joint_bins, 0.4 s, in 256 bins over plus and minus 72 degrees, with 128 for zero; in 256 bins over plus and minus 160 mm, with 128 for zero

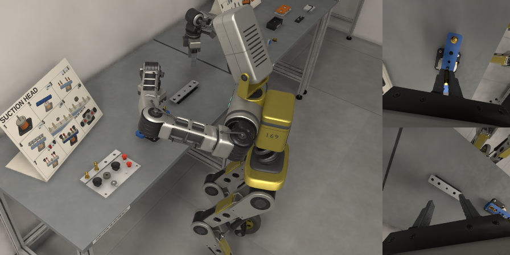R joints 98 69 -66 117 -72 116 -152, 340 -299 1051, 0 0 -100, -43 90 0, 60. L joints 104 14 -94 89 104 -90 144, 428 1 970, 0 0 -100, -93 36 0, 11. Torso joints 351. Base. Camera 3 1228 2118, 15 -71 -69, -97 -25 5

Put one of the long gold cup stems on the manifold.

128 128 128 128 128 128 128 139 124 120 127 127 125 132 135 1 128 128 128 128
